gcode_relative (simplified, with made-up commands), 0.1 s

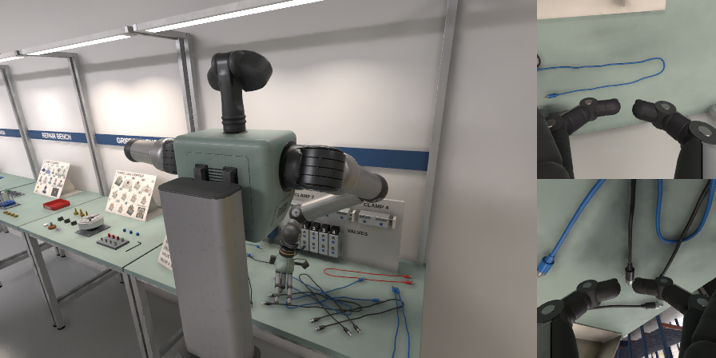R 249 -3 36, -19 18 -96, -82 -57 6, 11, tips 0 -15 129, 23 103 129, 0 13 131, -23 101 131. L 458 501 203, 6 -3 -100, 34 94 0, 11, tips 0 15 129, 23 -101 130, 0 -14 131, -23 -101 130. Base. Camera -594 -458 793, 83 47 -31, 48 -88 -5

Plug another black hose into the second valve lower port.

T1 G91 G1 X-3.6 Y0.1 Z-7.8 A0.0 B-0.4 C-1.1 S10.7
T2 G91 G1 X0.0 Y0.0 Z0.0 A0.0 B0.0 C0.0 S11.2
